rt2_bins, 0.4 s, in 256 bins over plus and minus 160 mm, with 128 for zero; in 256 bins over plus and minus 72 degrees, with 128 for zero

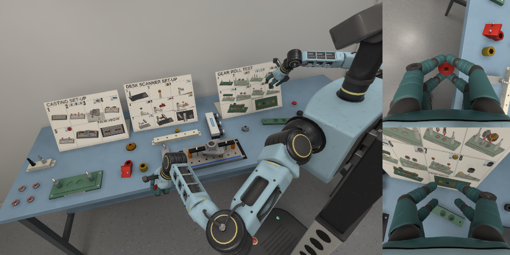R 520 -330 1069, 48 -10 -87, -20 -98 0, 32, tips 19 -24 131, 19 24 131, -19 24 131, -19 -24 131. L 401 538 981, 36 32 -88, 92 -28 27, 0, tips 20 6 129, 19 -8 130, -19 -6 130, -19 7 131. Base. Camera -105 648 1740, 63 -39 -67, -59 -81 -9

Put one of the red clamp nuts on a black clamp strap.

0 128 128 128 128 128 128 180 128 128 128 128 128 128 128 128 128 128 128 128 137 105 128 124 123 139 255 128 128 128 128 128 128 128 128 128 128 128 128 128 128 128
